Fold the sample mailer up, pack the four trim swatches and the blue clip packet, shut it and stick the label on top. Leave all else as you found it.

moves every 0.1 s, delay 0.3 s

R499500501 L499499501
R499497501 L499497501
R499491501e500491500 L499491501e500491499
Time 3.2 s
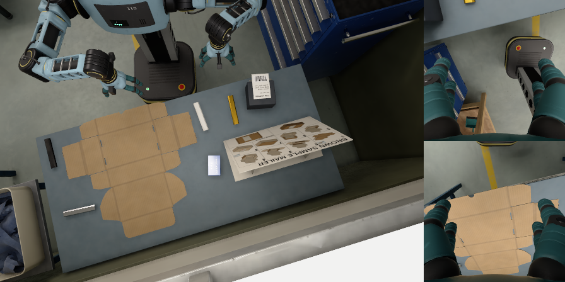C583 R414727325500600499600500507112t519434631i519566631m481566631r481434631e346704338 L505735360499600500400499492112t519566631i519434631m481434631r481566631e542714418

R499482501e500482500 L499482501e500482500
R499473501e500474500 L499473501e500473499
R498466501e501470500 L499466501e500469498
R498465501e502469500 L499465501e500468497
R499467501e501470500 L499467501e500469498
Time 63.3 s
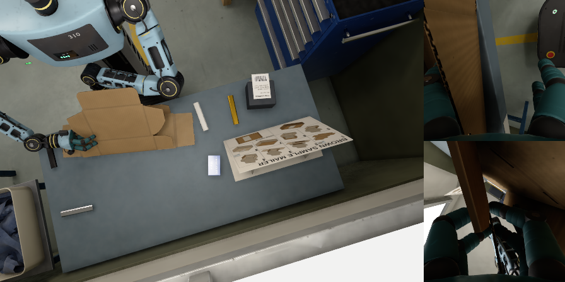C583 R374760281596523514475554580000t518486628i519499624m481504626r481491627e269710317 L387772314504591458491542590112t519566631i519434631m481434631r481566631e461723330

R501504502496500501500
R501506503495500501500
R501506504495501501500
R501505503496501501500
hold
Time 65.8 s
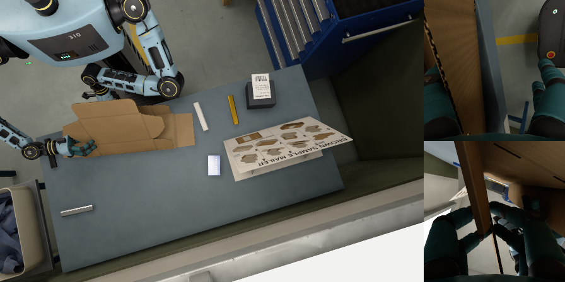C583 R374756275595521522472531591000t518486628i519500624m481504627r481491627e273712311 L387772314504591458491542590112t519566631i519434631m481434631r481566631e461723330

R502498479523499501500
R502500480523499502500
R502502480523500502500
R501505481522500502500
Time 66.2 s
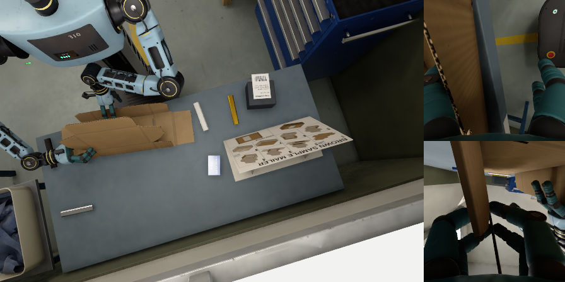C583 R375753268595515529470506595000t518486627i519500624m481504627r481491627e279715306 L387772314504591458491542590112t519566631i519434631m481434631r481566631e461723330

R501506482522500502500
R501507484520500502500
R501507489515500502500
hold
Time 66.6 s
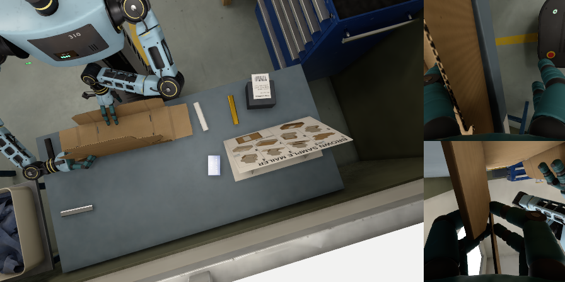C583 R375753261594509532470481593000t518487627i519500624m481504627r481491627e286717301 L387772314504591458491542590112t519566631i519434631m481434631r481566631e461723330

hold
Rt501513494i500480485
hold
hold
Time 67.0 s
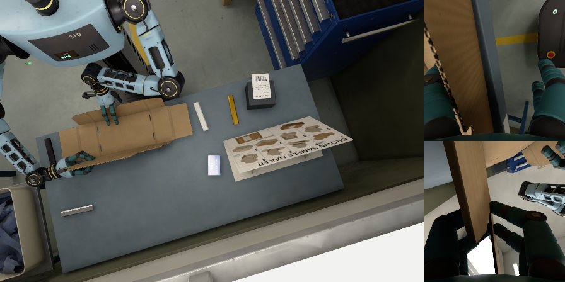C583 R376753257594505534470465589000t518487627i519500624m481504627r481491627e290718299 L387772314504591458491542590112t519566631i519434631m481434631r481566631e461723330

R498504501t500507497i500489493m500487492r500515492 L500493495507497501500
R498503501t499500500i500501500m500501500r500499500 L500486489514494502500
R498502501t500498500i500502500m500502500r500498500 L500480485519492502500
R498500502t500496500i500504500m500504500r500496500 L500478484521492503500
R499498502t500488502i500518503m500517502r500488502 L502476484520495503500
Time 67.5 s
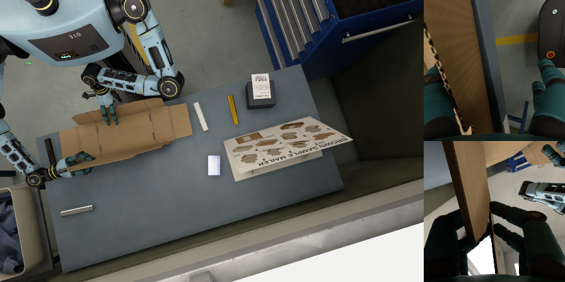C583 R376753257594506534470465589000t518486627i519500624m481504627r481491627e290718299 L387771313504592461489539591112t519566631i519434631m481434631r481566631e461723329

R499497501t500473503i500538505m500532504r500471503 L505473485518499502500e503483488
R492498498498500504500t500472503i500540505m500535503r500467502 L510470486515506502500e509473484
R483499493496500508500t501481502i500530503m500527502r500475502 L515468487513513502500e515465482
R476500490494500512500t501492500 L517469488512518502500e518464485
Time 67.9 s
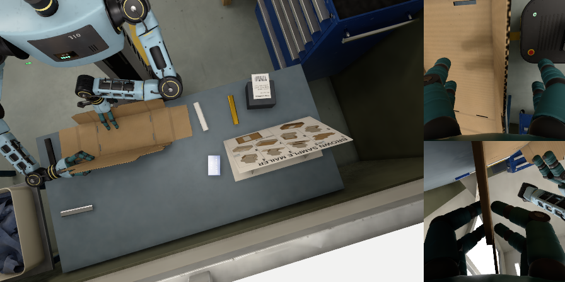C583 R375753257594506534470465589015t518479629i519510626m481513628r481484628e289718299 L387765308503599484481516597112t519566631i519434631m481434631r481566631e461721327

R473499490493499513500t500497500m500507500 L517471489510520501500t500499500i500501500m500501500r500499500e516469489
R474498491493499515500 L516479489507521501500t500495501i500507502m500507502r500493502
R476497492494498516500t500499500m500502500 L515488490503522500500t500497500i500503500m500503500r500497500
R478496493494498517500i500501500 L515495491501523500500t500493502i500511503m500511503r500489503
